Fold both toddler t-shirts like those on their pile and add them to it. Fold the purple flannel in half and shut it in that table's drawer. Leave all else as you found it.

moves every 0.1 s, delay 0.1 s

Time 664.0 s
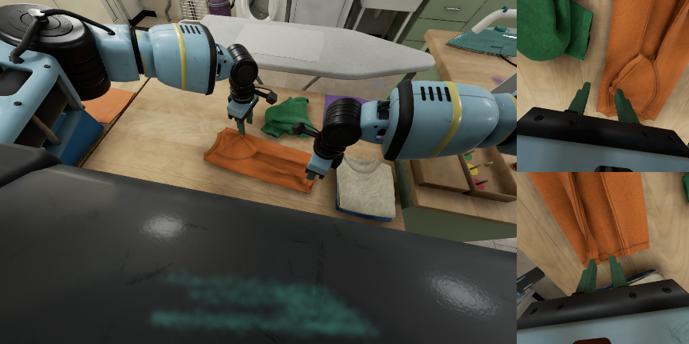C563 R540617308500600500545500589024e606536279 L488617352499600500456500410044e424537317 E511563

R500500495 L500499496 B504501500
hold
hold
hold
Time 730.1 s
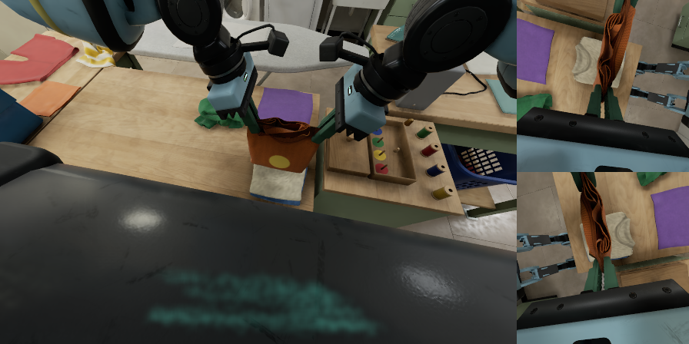C563 R530572307467594507519499598006e614507265 L498572313533594494481500402008e405507306 E511563

hold
hold
hold
hold
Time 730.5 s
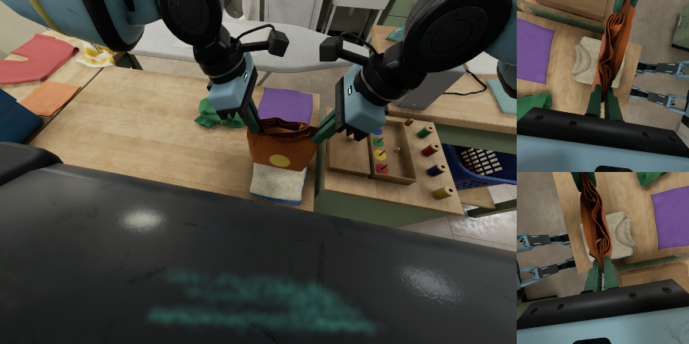C563 R530572307467594507519499598006e614507266 L498572314533594494481500402008e405507306 E511563

hold
hold
hold
hold
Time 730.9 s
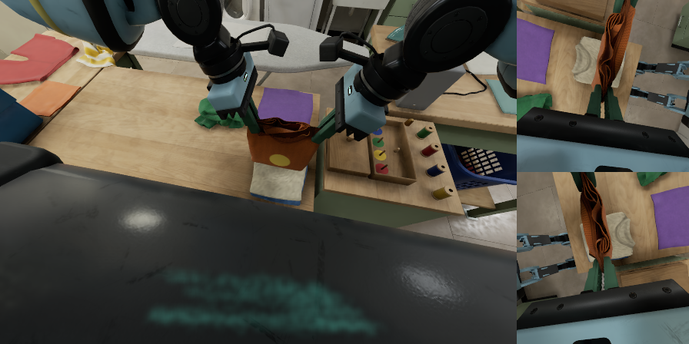C563 R530572307467594507519499598006e614507266 L498572314533594494481500402008e405507306 E511563

hold
hold
hold
hold
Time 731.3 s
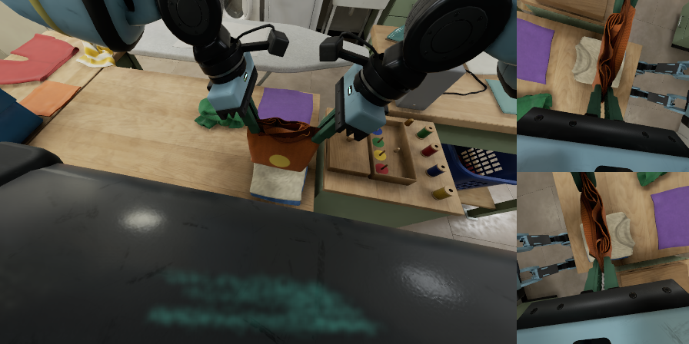C563 R530572307467594507519499598006e614507266 L498572314533594494481500402008e405507306 E511563

hold
hold
hold
hold
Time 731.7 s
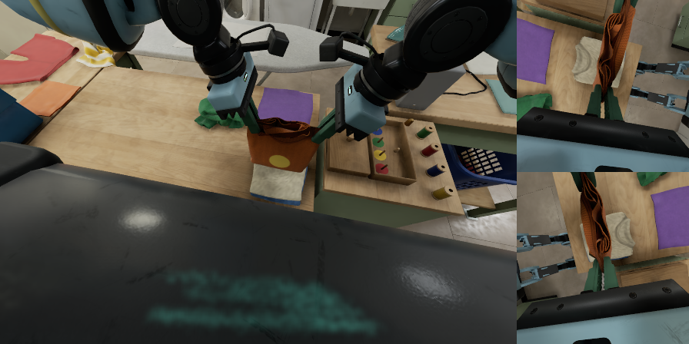C563 R530572307467594507519499598006e614507266 L498572314533594494481500402008e405507306 E511563

hold
hold
hold
hold
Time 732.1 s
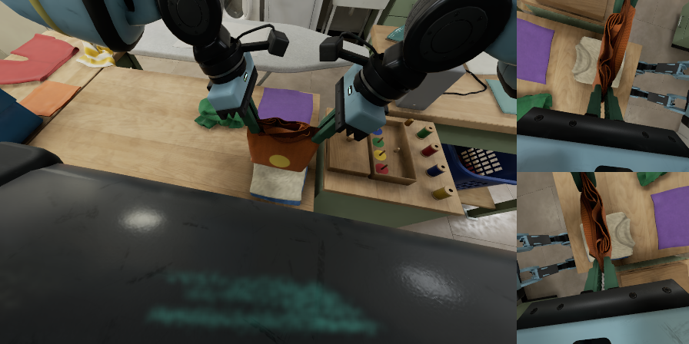C563 R530572307467594507519499598006e614507266 L498572314533594494481500402008e405507306 E511563

R500501495497500501500 L500502495497500501500
R500503490494500501500 L499503489494500501500
R499505487491499502500 L499505484492500501500
R498506485490499502500 L499506483490499502500
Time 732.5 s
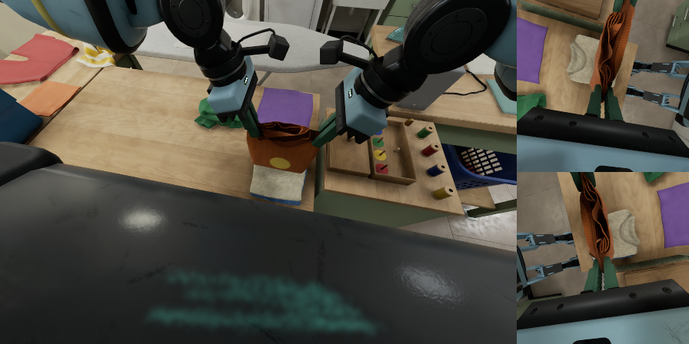C563 R530573304466594501519505598006e614508266 L498573310532594488482494402008e405508306 E511563

R499507484490500502500 L499506483490499502500
R499507484490500502500 L499506484490500502500
R498508485489500502500 L498508484489500502500
R498510486489500502500e500509504 L498510485489500502500e503509504
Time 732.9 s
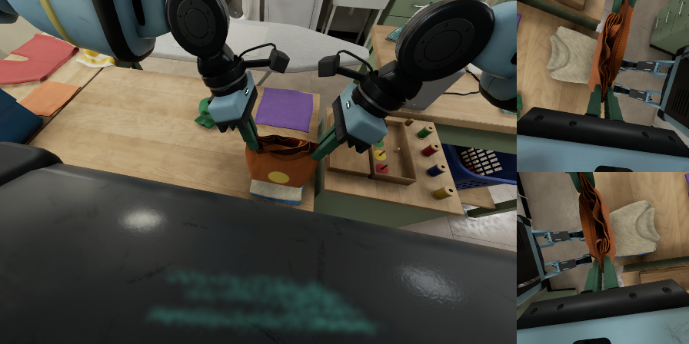C563 R529576298463592487518521596006e615512267 L498576303530592475483479404008e406511308 E511563

R497510488490499502500e499507504 L498509488490500502500e501506503
R498508489492500502500 L498508490492500501500
R499504494496500501500 L499504494495500501500
hold
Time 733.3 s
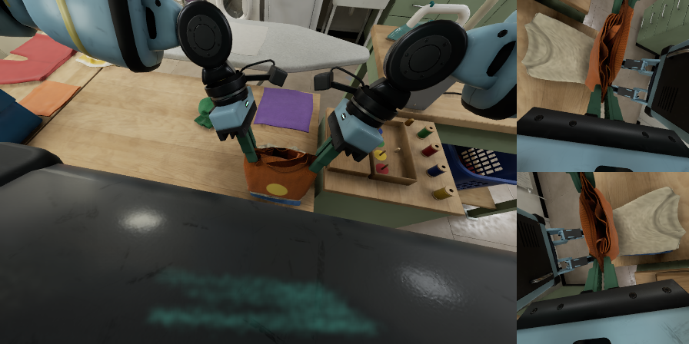C563 R529579292461589475517534593006e615515268 L497580298528588463483466407008e407514309 E511563

hold
hold
hold
hold
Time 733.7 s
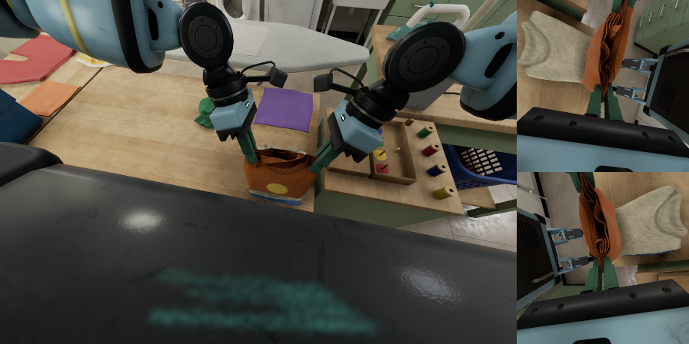C563 R528580292461588475517534593006e615515268 L497579298527588462484465408008e407515309 E511563

L499501499
hold
hold
hold
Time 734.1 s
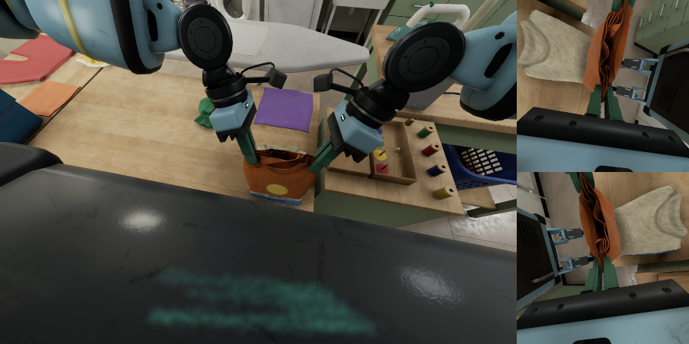C563 R528580292461588475517534593006e615515268 L497580298527588462484466408008e407515309 E511563

hold
hold
hold
hold
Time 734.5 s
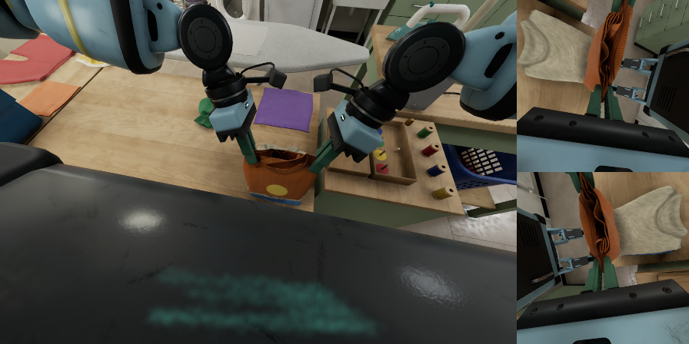C563 R528580292461588475517534593006e615515268 L496580298527588462484465408008e407515309 E511563

hold
hold
R499501495 L499501495
R499502490 L498503491
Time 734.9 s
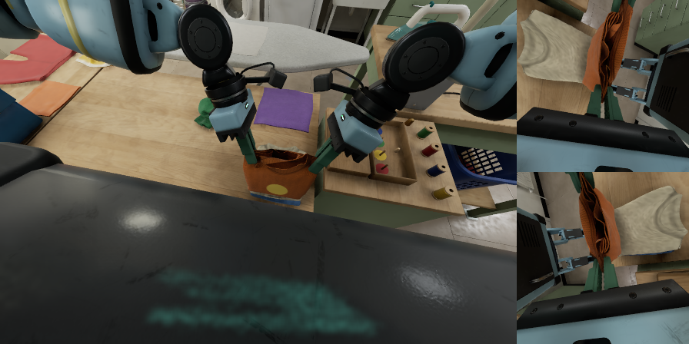C563 R528580292461588475517534593006e615515268 L496580297527588462484465408008e407515309 E511563

R498503489 L498504490
R498504492499500500500 L499504491
R499505497498500500500 L500505497499500500500
R500505503497500501500 L500505504498500500500
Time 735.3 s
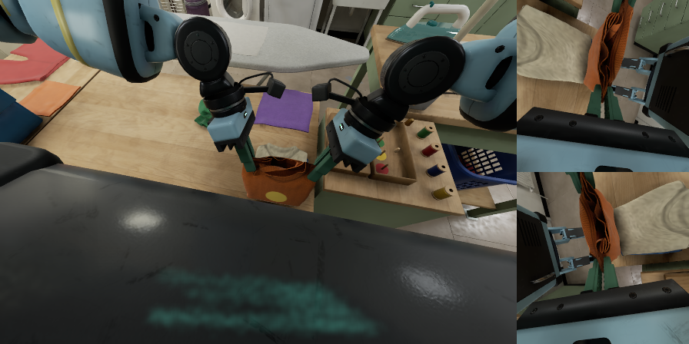C563 R528581288461588474517534592006e616516268 L496581294527588462484466408008e406515309 E511563

R502506511497500501500 L501505511497500500500
R504506516497500500500 L502506516496500501500
R504506519496500500500 L503507518496500501500
R503506519496500501500e493507508 L504506518496500501500e510506505
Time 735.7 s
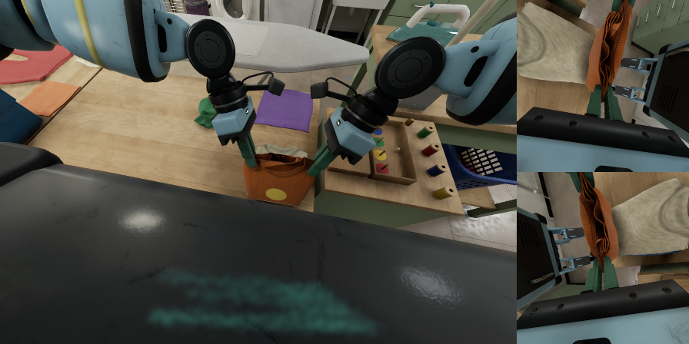C563 R529584293460587470517539591006e615519270 L496584299527587458484461409008e407519310 E511563

R503508518496500501500e493507508 L504506518496500501500
R503509516496500501500e492509509 L504507517496500501500
R503510516495500501500e492511509 L503509516495500501500
R503508516495500501500 L503508517495500501500
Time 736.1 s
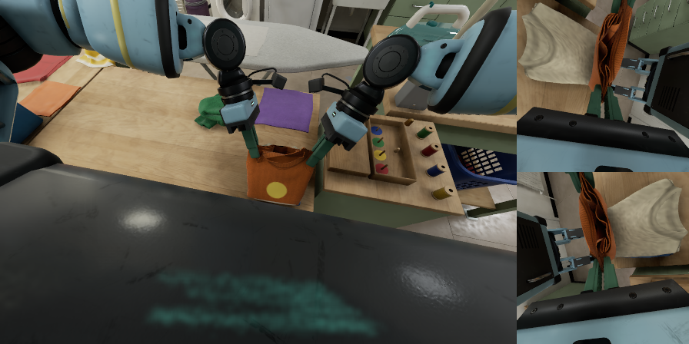C563 R530587301459584465516545588006e612523274 L498587306526584452484455412008e411522313 E511563

R503508516495500501500 L503508517495500501500
R503510515495500501500 L503510515495500501500
R502510514495500501500 L503511514495500501500
R503511514495501500500 L502513515495500501500
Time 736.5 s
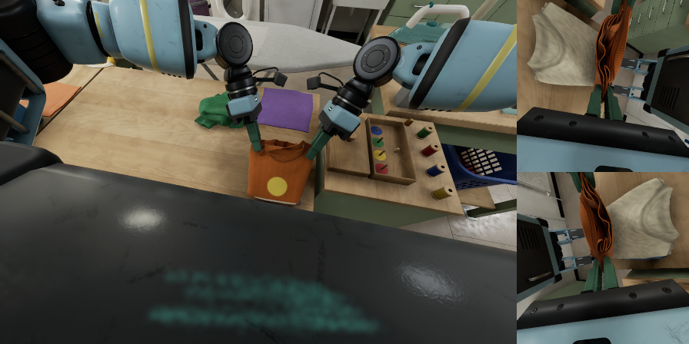C563 R531592308458580458515552584006e608528278 L499591314524580446485448416008e416528315 E511563

R502512514495500501500 L502513515495500501500
R502513514495500501500 L502513514495500501500
R502514513495500501500 L502514512495500501500
R503513512495500501500 L502515511495499501500
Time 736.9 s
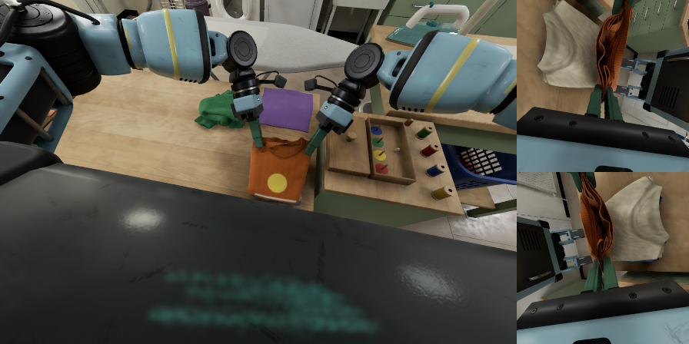C563 R532596313457577453514558580006e603534281 L500596319523577440485442420008e422534317 E511563

R503513510496500501500e487510508 L502515510496500501500e515511502
R502514509496500500500 L503514510496500501500e516510502
R502515509496500500500 L502515509496500501500e515513501
R502517509496500501500 L502517508496500501500e515515500
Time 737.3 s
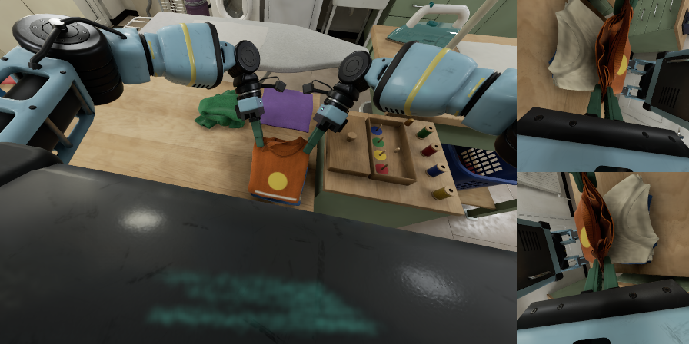C563 R533602318456572447514564576006e597539285 L501603324522572435486436424008e428539317 E511563

R502517508497500501500 L501517509497500500500e514514499
R501517507497500500500 L501517507497500501500
R501515507497500500500 L501515506497500501500
R501515505497500500500 L501515505497500501500
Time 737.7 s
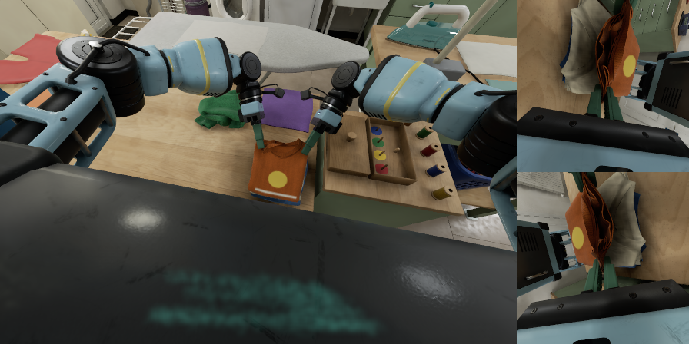C563 R534610322455569443513568572006e591546287 L502611328522569431487432428008e435546317 E511563

R501514504497500500500 L501513504497500500500
R500511503498500501500 L501510503498500500500
R500506501
hold
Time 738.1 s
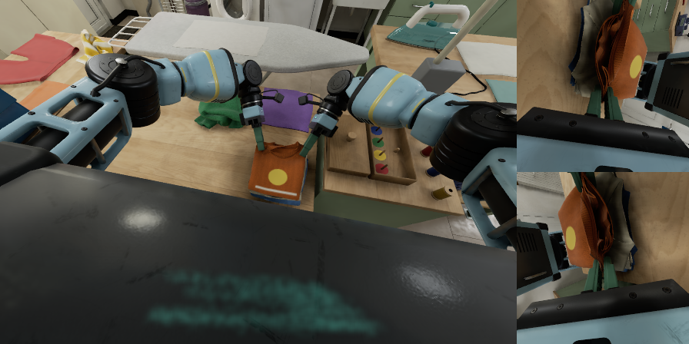C563 R534615324454566441512571570006e585552288 L502616329522566428487429431008e440552316 E511563

L500501500
hold
hold
hold
R500500500500500500514 L500501500500500500514
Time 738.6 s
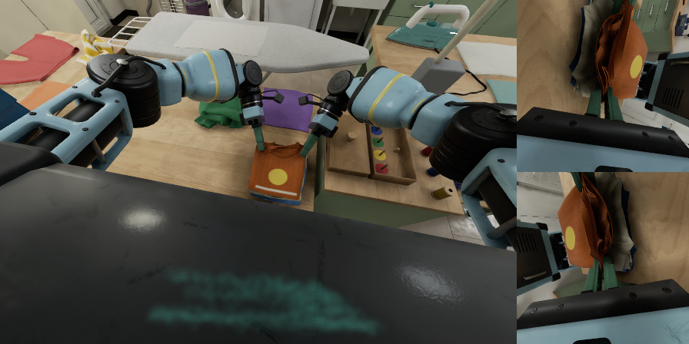C563 R534615324454567441512570570006e585552288 L502616329522566428487429430008e440552316 E511563

hold
hold
R500501501
hold
